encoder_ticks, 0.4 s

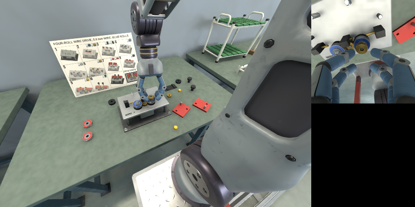R joints -4 0 127 6 68 106, 613 43 141, -26 7 -96, -26 -97 0, 30, tips 18 -23 146, 18 23 146, -18 23 147, -18 -23 147. Torso joints 292. Base. Head -24 48. Camera 316 158 443, 61 -27 -74, -41 -91 0
2003,2050,3491,2112,2824,3255,30,18,-23,146,18,23,146,-18,23,147,-18,-23,147,292,0,0,2048,1774,2593

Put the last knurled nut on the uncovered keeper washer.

2013,2047,3479,2107,2840,3243,32,18,-25,146,18,25,146,-18,25,147,-18,-25,147,292,0,0,2048,1772,2593
